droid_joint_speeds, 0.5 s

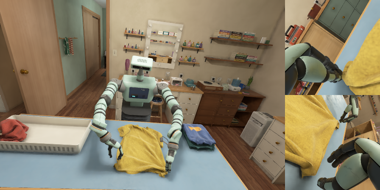R joints 95 31 -57 22 133 -79 -59, 745 -154 884, 24 1 -97, 19 98 5, 32, tips 13 17 104, 18 62 105, 4 62 106. L joints 83 33 -55 45 72 -45 19, 792 151 839, 25 0 -97, -90 37 -23, 0, tips 12 -37 105, 18 -42 105, 3 -39 106. Torso joints 160. Base. Camera 1271 -110 1514, -91 12 -41, 8 99 11

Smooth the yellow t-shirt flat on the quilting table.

[0.00, 0.00, 0.00, -0.01, 0.00, 0.00, 0.00, 0.60, 0.000, 0.000, 0.000, 0.000, 0.000, 0.000, 0.000, 0.000, 0.000, 0.01, 0.19, 0.06, 0.23, 0.08, -0.18, 0.07, 1.00, -0.002, 0.027, 0.008, 0.002, -0.016, 0.008, 0.000, -0.014, 0.005, 0.000, 0.000, 0.000, 0.000]
